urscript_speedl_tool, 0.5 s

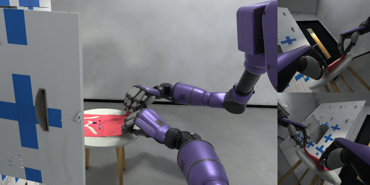R -7 569 1259, -58 61 -54, -45 -79 -42, 0, tips 26 76 218, 37 95 221, 7 85 218, -22 88 213, -48 92 191. L 1 570 1040, -61 62 50, 48 79 -39, 0, tips 28 -74 216, 36 -97 219, 7 -88 218, -22 -89 213, -48 -93 191. Camera 1010, 2 33 94, 100 -6 0

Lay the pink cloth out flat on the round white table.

speedl(in_tool([0.004, -0.006, -0.005, 0.01, -0.31, 0.25]), a=5) # right
rq_move(254) # right
set_thumb([0.000, 0.000, 0.000]) # right
set_index([0.000, 0.000, 0.000]) # right
set_middle([0.000, 0.000, 0.000]) # right
set_ring([0.000, 0.000, 0.000]) # right
set_little([0.000, 0.000, 0.000]) # right
speedl(in_tool([0.002, 0.001, -0.001, 0.00, 0.00, 0.00]), a=5) # left
rq_move(255) # left
set_thumb([0.000, 0.000, 0.000]) # left
set_index([0.000, 0.000, 0.000]) # left
set_middle([0.000, 0.000, 0.000]) # left
set_ring([0.000, 0.000, 0.000]) # left
set_little([0.000, 0.000, 0.000]) # left
